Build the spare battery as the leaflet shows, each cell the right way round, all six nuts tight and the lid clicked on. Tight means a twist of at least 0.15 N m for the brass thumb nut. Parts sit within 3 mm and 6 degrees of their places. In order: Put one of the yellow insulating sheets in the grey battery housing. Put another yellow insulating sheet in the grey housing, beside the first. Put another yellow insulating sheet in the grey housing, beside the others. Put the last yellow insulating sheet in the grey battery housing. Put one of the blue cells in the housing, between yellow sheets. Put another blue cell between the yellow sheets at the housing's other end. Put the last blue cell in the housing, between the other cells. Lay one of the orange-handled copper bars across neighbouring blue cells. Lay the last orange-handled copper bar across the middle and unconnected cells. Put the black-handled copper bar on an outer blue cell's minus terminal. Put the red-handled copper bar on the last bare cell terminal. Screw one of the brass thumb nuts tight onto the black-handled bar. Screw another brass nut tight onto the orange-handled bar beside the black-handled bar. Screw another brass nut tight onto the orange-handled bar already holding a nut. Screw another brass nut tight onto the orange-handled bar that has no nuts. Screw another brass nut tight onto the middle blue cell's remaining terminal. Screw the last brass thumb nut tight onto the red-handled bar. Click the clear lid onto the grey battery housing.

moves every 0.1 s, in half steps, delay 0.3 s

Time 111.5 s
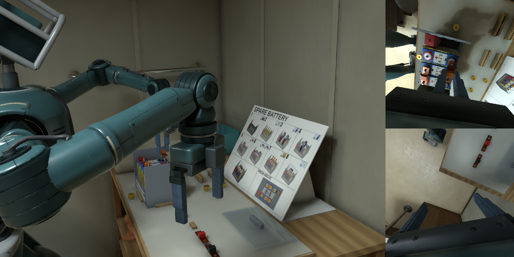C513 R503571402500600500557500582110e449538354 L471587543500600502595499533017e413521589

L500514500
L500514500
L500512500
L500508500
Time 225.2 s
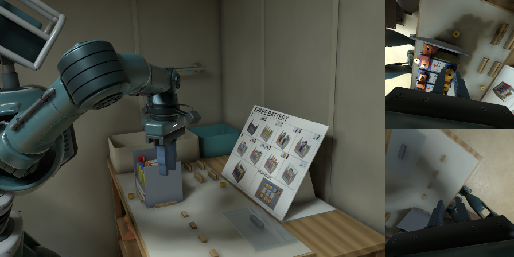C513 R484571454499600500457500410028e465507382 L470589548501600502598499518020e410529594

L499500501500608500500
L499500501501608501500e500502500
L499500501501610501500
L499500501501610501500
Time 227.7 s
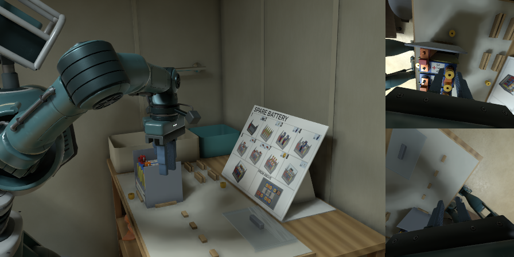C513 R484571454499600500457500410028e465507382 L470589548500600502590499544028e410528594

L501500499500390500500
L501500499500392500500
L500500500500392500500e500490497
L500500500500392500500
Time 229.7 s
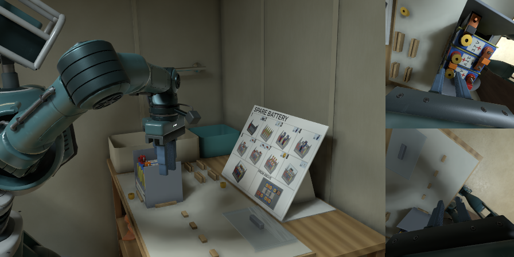C513 R484571454499600500457500410028e465507382 L470589548500600502413501451021e410519591

hold
L500500500500548500500
L500500500500594500500e499508504
L500500500499608499500
L500500500500608500500
L501500501500608500500e499508504
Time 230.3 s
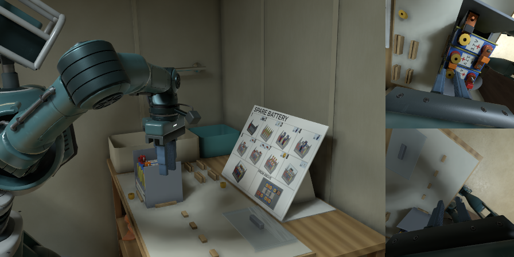C513 R484571454499600500457500410028e465507382 L470589548500600502403501475020e410520591

L501500501500610500500
L501500501500608500500
L501500501500610500500
L501500501500610500500e500508503
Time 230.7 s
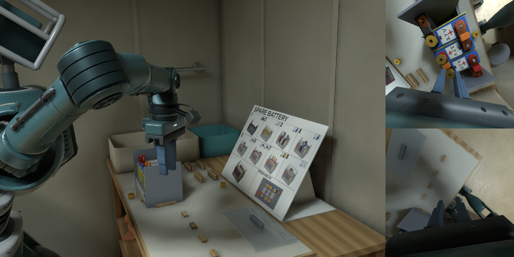C513 R484571454499600500457500410028e465507382 L469589548500600502416499554020e410523592

L501500501500608500500
L501500501500608500500
L501500501500610500500e500508503
L501500501500610500500
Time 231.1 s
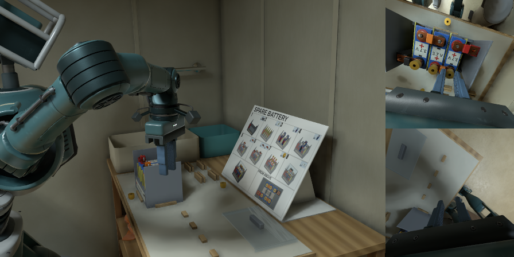C513 R484571454499600500457500410028e465507382 L469589548500600502484498599020e410525593

L501500501500608500500
L500500500500610500500e497504503
L500500500500610500500
L500500500500608500500
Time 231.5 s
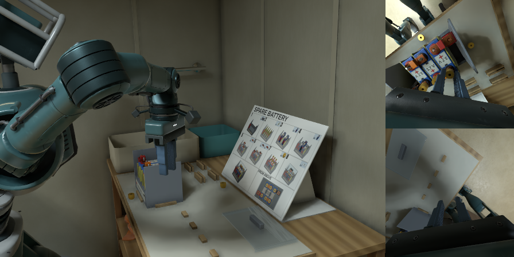C513 R484571454499600500457500410028e466507382 L469589548500600502562498578020e410528594

L500500500500608500500
L500500500500610500500e499504501
L499500501500610500500
L499500501501610501500
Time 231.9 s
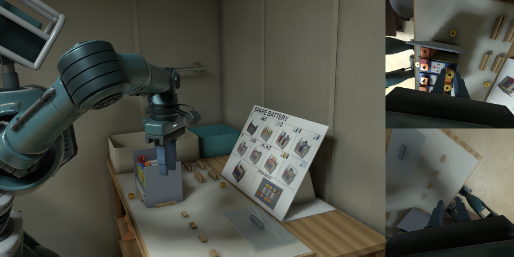C513 R484571454499600500457500410028e465507382 L470589548501600502600499507020e410530594

L499500501501610501500e501506501
L499500501499608501500
L499500501500608503500
L497500503501610501500e500504500
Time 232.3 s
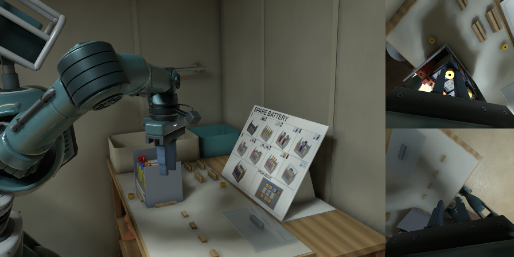C513 R484571454499600500457500410028e465507382 L470589548501600502571501430020e410531594

L497500503500602500515
L497500503501564501508
hold
hold
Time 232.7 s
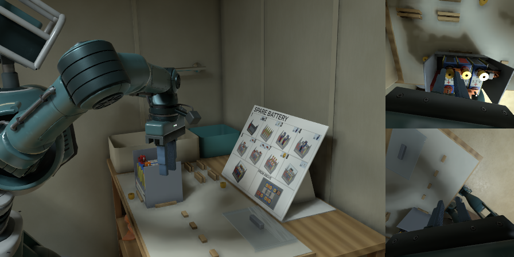C513 R484571454499600500457500410028e465507382 L470589548501600502507502400020e410533595

L500500500500500500500
hold
hold
L500500500500454500500
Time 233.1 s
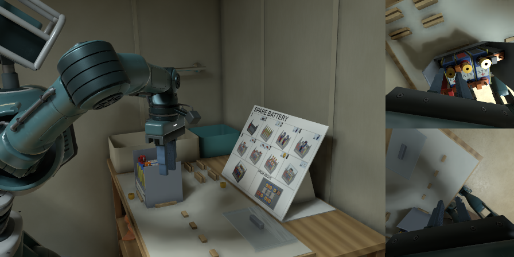C513 R484571454499600500457500410028e465507382 L469589548500600502478502402028e410533595

L500500500500406500500e497488500
L500500500500392500500
L501498499501392499500
L499500499501392499500
L499500499500390500500e499490499
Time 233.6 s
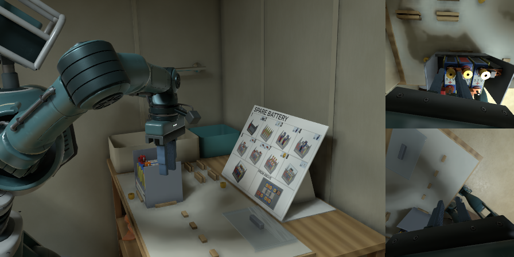C513 R484571454499600500457500410028e465507382 L469589548500600502533502406028e410532595

L500500500500390500500
L501498499500390500500
L501500499500392500500e499488499
L500500500501392499500
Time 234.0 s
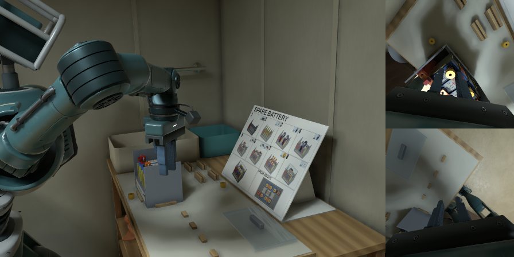C513 R484571454499600500457500410028e465507382 L469589548500600502588501452028e410531594

L500500500501392499500
L500500500499392499500e499492499
L500500500499390499500
L500500500500390500500
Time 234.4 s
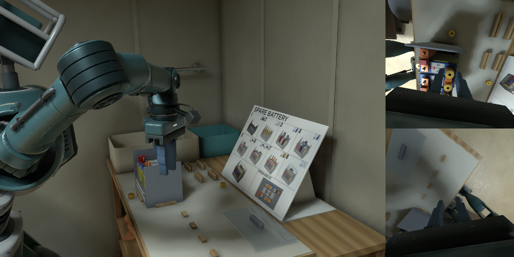C513 R484571454499600500457500410028e465507382 L469589548500600503591498541028e410529594

L500500500500390500500e501488496
L500500500500392500500
L501500499500392500500
L501500499500392500500e500490497
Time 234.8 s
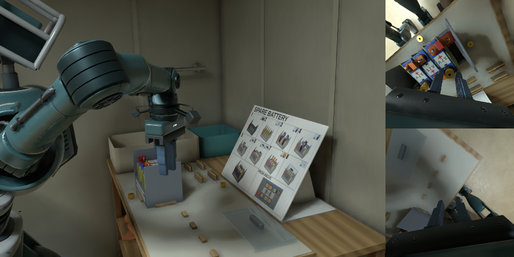C513 R484571454499600500457500410028e465507382 L469589548501600502529498596028e410526593

L500498500500392500500
L499498499500392500500e497484497
L500500500499390499500
L500500500499392499500
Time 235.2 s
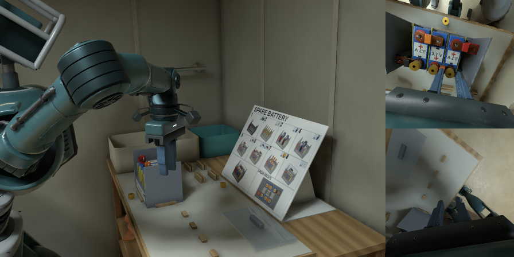C513 R484571454499600500457500410028e466507382 L470589548500600502450498586028e410524593

L500502500500392500500e500486494
L501500499500390500500
L501500499500390500500
L499502499500400500500e500486494
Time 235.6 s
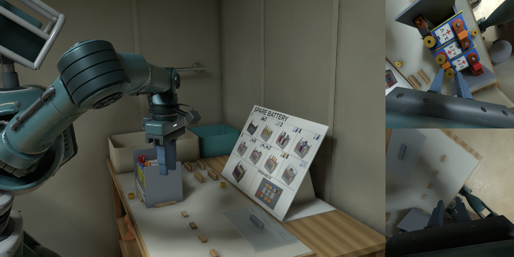C513 R484571454499600500457500410028e466507382 L469589548500600502402500521028e410521592

L500500500500438500500
hold
hold
L500500500500500500472
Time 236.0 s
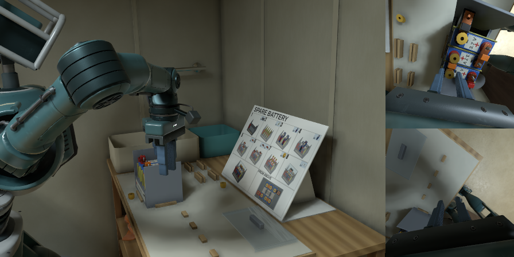C513 R484571454499600500457500410028e465507382 L470589548500600502411501454028e410519591

hold
hold
hold
hold
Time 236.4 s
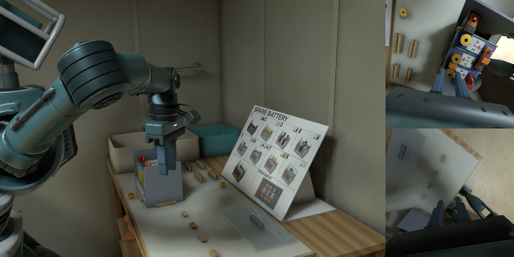C513 R484571454499600500457500410028e465507382 L470589548500600502412501453020e410519591

hold
L500502500500548500500
L500502500500594500500e500512506
L499502501500608500500
L499500501500608500500
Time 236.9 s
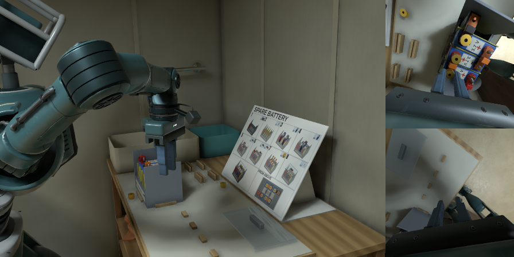C513 R484571454499600500457500410028e465507382 L470589548500600502412501453019e410519591

L501502501500608500500e500510503
L501502501500610500500
L501502501500610500500
L501502501500608500500e500510503
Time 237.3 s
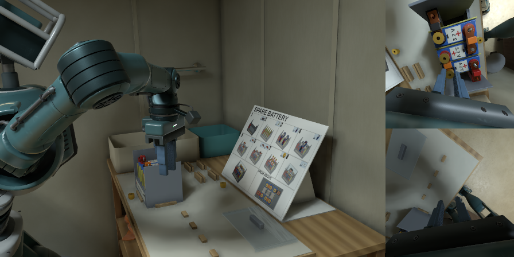C513 R484571454499600500457500410028e466507382 L469589548501600502407500537019e410522592

L501502501500608500500
L501502501500610500500
L501502501500610500500e501506501
L501502501500610500500
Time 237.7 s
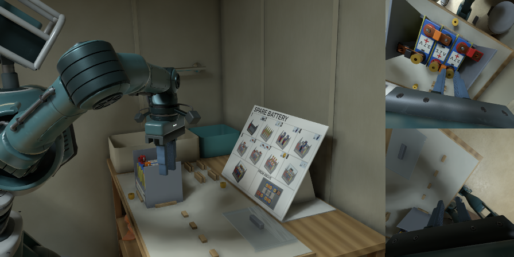C513 R484571454499600500457500410028e465507382 L469589548500600502456498590019e410524593

L501502501500608500500
L501502501500608500500
L500502500500610500500e503508500
L500502500500610500500
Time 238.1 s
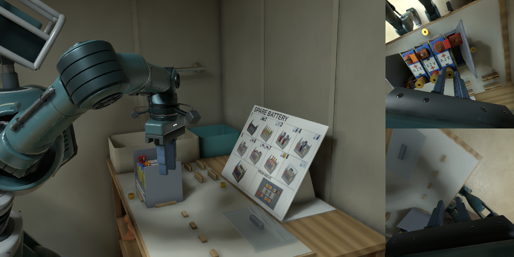C513 R484571454499600500457500410028e465507382 L469589548500600502547498588019e410527594

L500502500500610500500
L500502500500610500500e503508500
L500502500500608500500
L499502501500610500500e500502500
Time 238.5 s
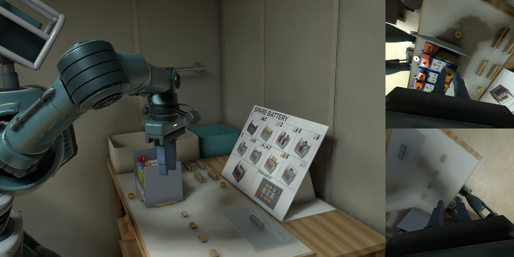C513 R484571454499600500457500410028e465507382 L470589548500600502597499525019e410530594

L499502501500610500500
L497502500501610501500
L499502501501610501500
L499502501501610501500e499502501
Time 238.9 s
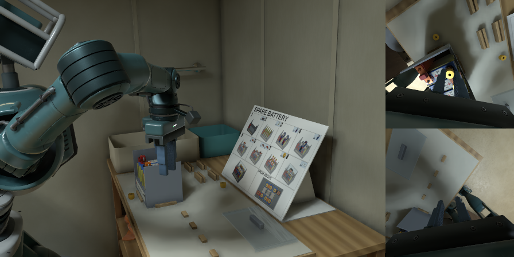C513 R484571454499600500457500410028e465507382 L470589548501600502583500445019e410531594

L497502503501610501500
L497502503501600501514
L497502503501562501509
L499500501500522500500
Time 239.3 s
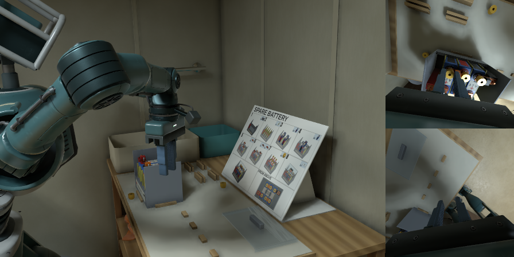C513 R484571454499600500457500410028e465507382 L470589548501600502515502401019e410532595

hold
hold
hold
L501498499500454500500
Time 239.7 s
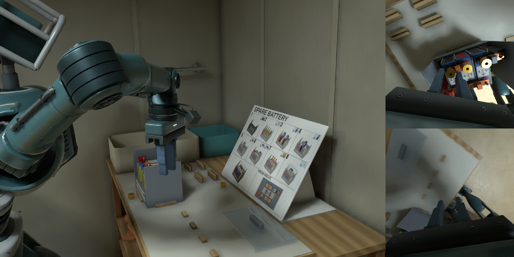C513 R484571454499600500457500410028e465507382 L469589548501600502477502403028e410534595

L501498499500408500500e503490497
L500498500500392500500
L500498500500390500500e499488499
L500498500500392500500
L500498500500392500500
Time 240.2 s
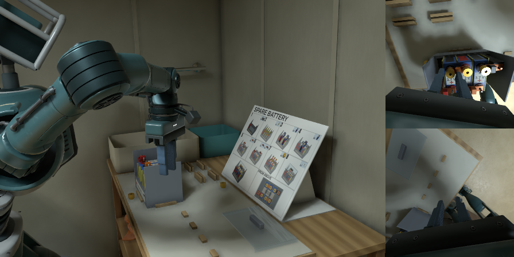C513 R484571454499600500457500410028e465507382 L469589548500600502511502401028e410533595

L500500500500392500500e500490497
L500500500500392500500
L501500499501392499500
L500500497500390500500e499488499
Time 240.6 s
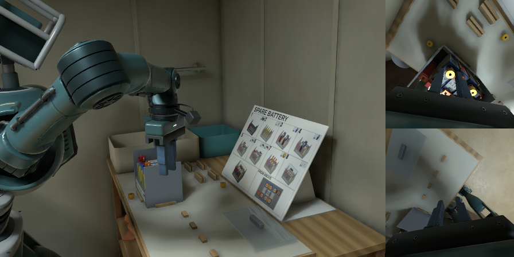C513 R484571454499600500457500410028e465507382 L469589548500600502581501441028e410531595

L499500499500390500500
L500500500500392500500
L500500500500392500500
L500500500500392500500e500488497
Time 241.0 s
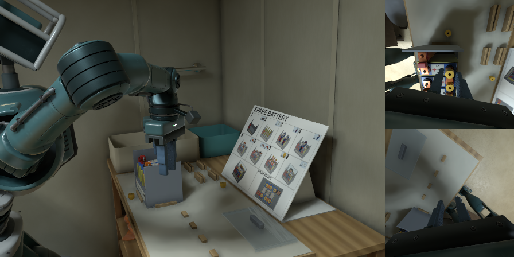C513 R484571454499600500457500410028e465507382 L469589548501600502595499531028e410528594

L500500500500392500500
L500500500500392500500
L500500500500390500500e501490496
L501500499500392500500
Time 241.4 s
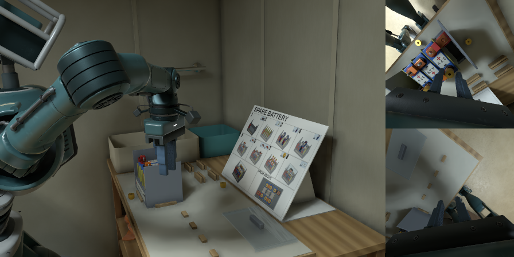C513 R484571454499600500457500410028e466507382 L469589548500600502542498591028e410526594

L501500499500392500500e499484496
L500500500500390500500
L500500500499390499500
L500500500500392500500e497486497
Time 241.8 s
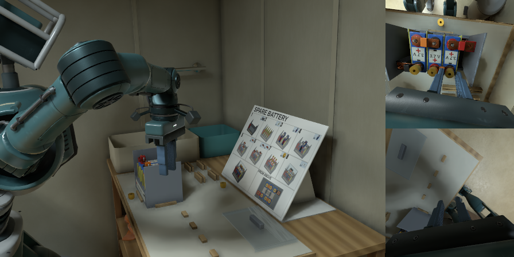C513 R484571454499600500457500410028e465507382 L470589548500600502461498592028e410524593

L500500500500392500500
L501500499501392499500
L499502499500392500500e500486494
L499502499500400500500
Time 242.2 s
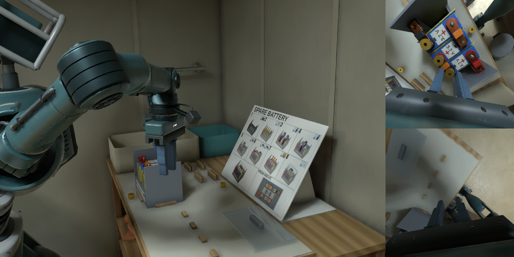C513 R484571454499600500457500410028e465507382 L470589548500600502405499532028e410521592

L500500500500436500500
hold
hold
L500500500500500500472
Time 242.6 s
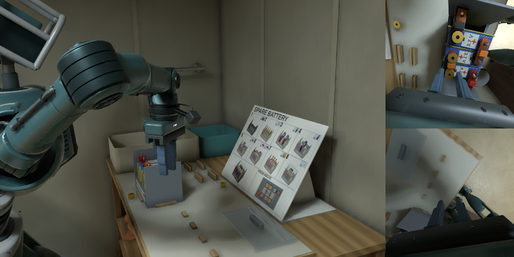C513 R484571454499600500457500410028e465507382 L470589548500600502409501458028e410519591

hold
hold
hold
hold
